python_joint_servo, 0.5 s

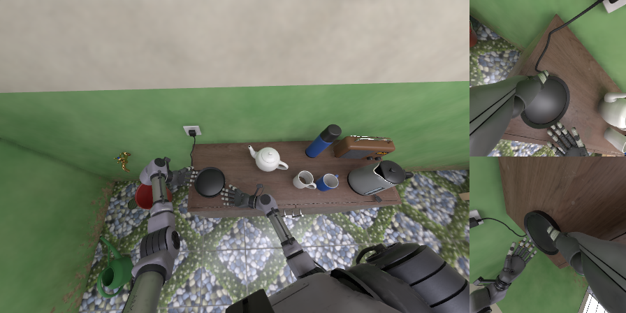R joints -19 -6 97 70 -53 72, 375 -29 916, 42 86 30, 38 13 -91, 27, tips 56 104 74, 30 141 100, 5 151 104, -20 144 97, -44 120 88. L joints 33 -4 48 40 -91 45, 505 62 913, -51 -83 -22, -42 2 91, 29, tips 56 -104 74, 30 -141 101, 5 -154 101, -20 -147 95, -45 -123 84. Torso joints 613. Base. Head -23 66. Camera 215 -23 1703, 38 -16 -91, -39 -92 0
right.servo_j([-0.333, -0.106, 1.697, 1.229, -0.920, 1.255])
right.gripper.move(0.027)
right.move_thumb(0.056, 0.104, 0.074)
right.move_index(0.030, 0.141, 0.100)
right.move_middle(0.005, 0.151, 0.104)
right.move_ring(-0.020, 0.144, 0.097)
right.move_little(-0.044, 0.120, 0.088)
left.servo_j([0.575, -0.062, 0.845, 0.693, -1.589, 0.789])
left.gripper.move(0.029)
left.move_thumb(0.056, -0.104, 0.074)
left.move_index(0.030, -0.141, 0.101)
left.move_middle(0.005, -0.154, 0.101)
left.move_ring(-0.020, -0.147, 0.095)
left.move_little(-0.045, -0.123, 0.084)
torso.move(0.613)
base.move(0.000, 0.000, 0.000)
head.move(-0.402, 1.150)

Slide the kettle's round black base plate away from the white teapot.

right.servo_j([-0.368, -0.112, 1.688, 1.309, -0.917, 1.194])
right.gripper.move(0.029)
right.move_thumb(0.055, 0.104, 0.074)
right.move_index(0.030, 0.144, 0.092)
right.move_middle(0.005, 0.152, 0.103)
right.move_little(-0.045, 0.122, 0.085)
left.servo_j([0.598, -0.062, 0.798, 0.696, -1.601, 0.738])
left.gripper.move(0.028)
left.move_index(0.030, -0.142, 0.098)
left.move_middle(0.005, -0.153, 0.102)
left.move_ring(-0.020, -0.144, 0.097)
left.move_little(-0.044, -0.124, 0.084)
